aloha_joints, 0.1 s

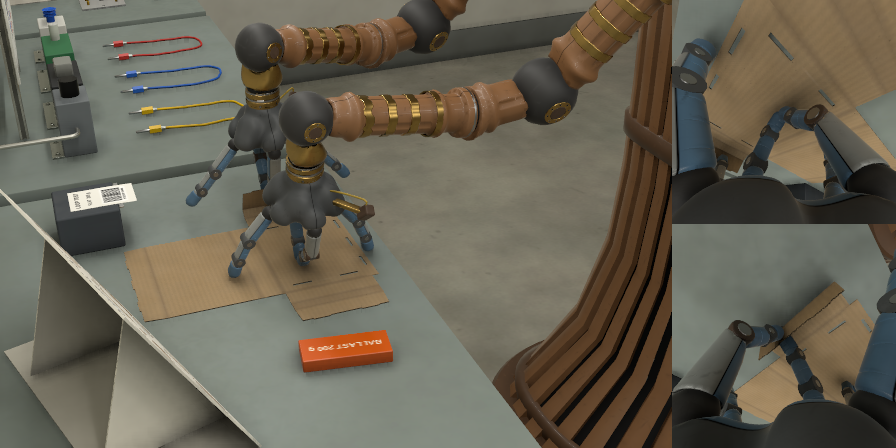R joints 24 34 -50 82 24 -105 -63, 718 -162 43, 0 -5 -100, 0 100 -5, 0, tips 0 -14 178, 145 0 159, 0 3 177, -143 0 161. L joints -42 33 49 77 -11 -101 -94, 717 41 18, 0 -24 -97, 0 97 -24, 0, tips 0 3 176, 115 0 177, 0 -9 179, -116 0 177. Torso joints 463. Base. Camera 1084 1423 847, -26 -84 -47, -95 32 -4
[-0.738, 0.582, 0.857, 1.351, -0.185, -1.755, -1.636, 0.00, 0.000, 0.003, 0.176, 0.115, 0.000, 0.177, 0.000, -0.009, 0.179, -0.116, 0.000, 0.177, 0.411, 0.595, -0.869, 1.425, 0.411, -1.832, -1.102, 0.00, 0.000, -0.014, 0.178, 0.145, 0.000, 0.159, 0.000, 0.003, 0.177, -0.143, 0.000, 0.161, 0.463, 0.000, 0.000, 0.000]

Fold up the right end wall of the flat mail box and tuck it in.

[-0.738, 0.579, 0.858, 1.335, -0.184, -1.740, -1.635, 0.00, 0.000, -0.014, 0.164, 0.116, 0.000, 0.177, 0.000, 0.024, 0.155, -0.116, 0.000, 0.177, 0.409, 0.596, -0.873, 1.427, 0.402, -1.834, -1.097, 0.00, 0.000, 0.005, 0.165, 0.137, 0.000, 0.165, 0.000, -0.024, 0.155, -0.135, 0.000, 0.167, 0.462, 0.000, 0.000, 0.000]
